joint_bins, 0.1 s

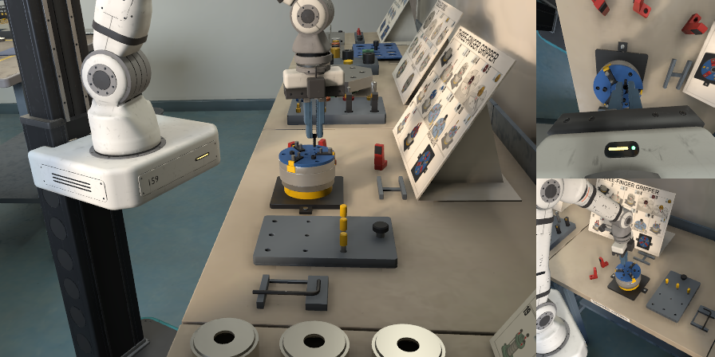R joints -18 17 123 0 40 -110, 457 132 125, 0 0 -100, 79 61 0, 9. Torso joints 524. Base. Camera 981 -771 468, -53 75 -39, 83 56 -5

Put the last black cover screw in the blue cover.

128 128 129 127 126 129 0 128 128 128 128
